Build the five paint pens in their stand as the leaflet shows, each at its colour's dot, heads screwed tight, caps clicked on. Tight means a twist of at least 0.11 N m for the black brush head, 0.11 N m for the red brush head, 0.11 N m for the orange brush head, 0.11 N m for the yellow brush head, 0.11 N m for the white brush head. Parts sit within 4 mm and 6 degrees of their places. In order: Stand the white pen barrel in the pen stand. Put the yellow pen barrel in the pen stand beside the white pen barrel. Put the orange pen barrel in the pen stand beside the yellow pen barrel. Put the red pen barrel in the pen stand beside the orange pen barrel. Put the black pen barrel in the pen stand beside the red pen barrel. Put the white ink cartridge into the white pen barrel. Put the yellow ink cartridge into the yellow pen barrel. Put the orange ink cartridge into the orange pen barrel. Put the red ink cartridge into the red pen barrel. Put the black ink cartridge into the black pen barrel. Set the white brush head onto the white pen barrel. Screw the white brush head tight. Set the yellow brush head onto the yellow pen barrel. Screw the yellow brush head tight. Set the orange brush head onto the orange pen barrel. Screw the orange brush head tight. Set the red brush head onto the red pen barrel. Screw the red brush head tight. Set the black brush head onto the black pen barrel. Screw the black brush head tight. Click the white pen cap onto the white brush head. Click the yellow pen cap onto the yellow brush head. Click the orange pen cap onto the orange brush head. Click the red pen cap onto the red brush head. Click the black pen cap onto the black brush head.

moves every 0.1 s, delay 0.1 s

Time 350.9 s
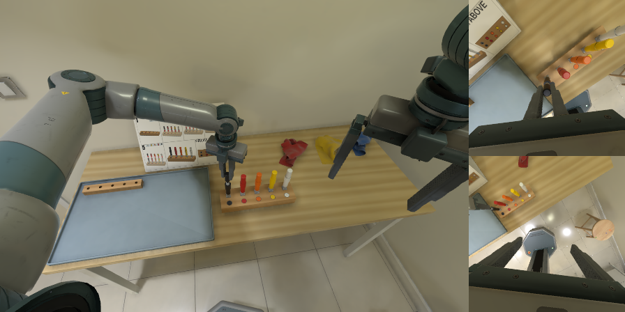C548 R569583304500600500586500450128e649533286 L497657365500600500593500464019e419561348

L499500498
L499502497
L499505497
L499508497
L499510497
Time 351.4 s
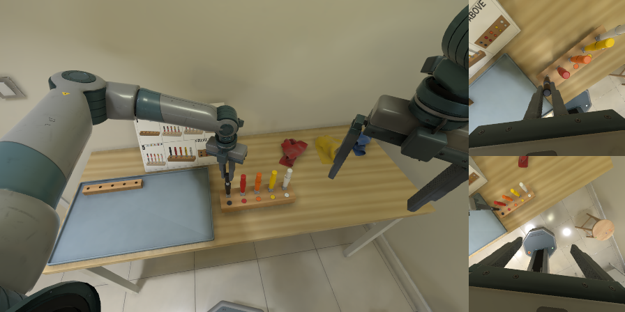C548 R569583304500600499586500450128e649533286 L497658365500600500593500464019e419562348

L499510498
L499511499
L499512500
L499513500
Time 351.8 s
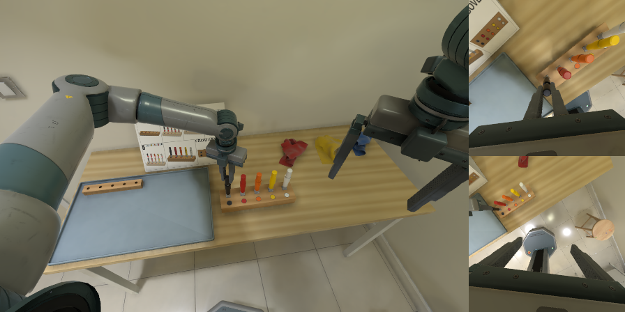C548 R569583304500600499586500450128e649533286 L497662364500600500593500464019e420564347

L499513499e503506500
hold
hold
L498505498500500500500
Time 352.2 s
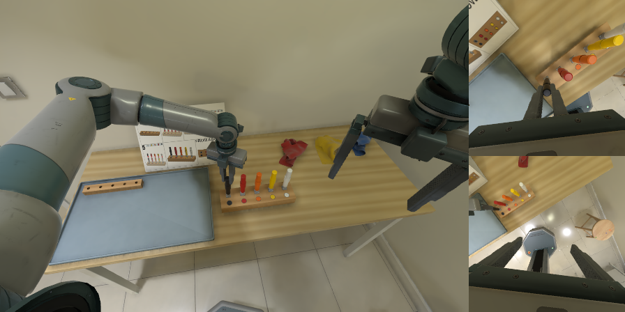C548 R569582305500600500586500450128e649534287 L497663365500600501593500464019e420564348

L498501498
L498497498
L499494498
L499493498
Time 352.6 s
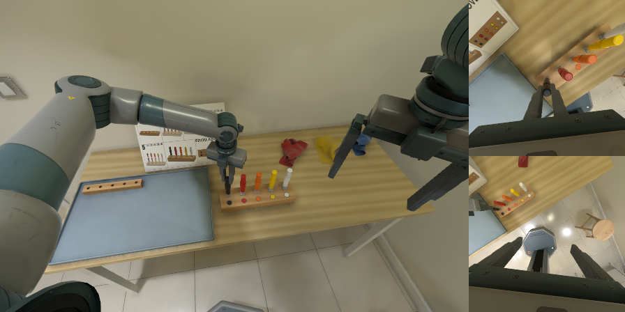C548 R569582305500600499586500450128e649533286 L497663365500600501593500464019e420564348

hold
hold
hold
hold
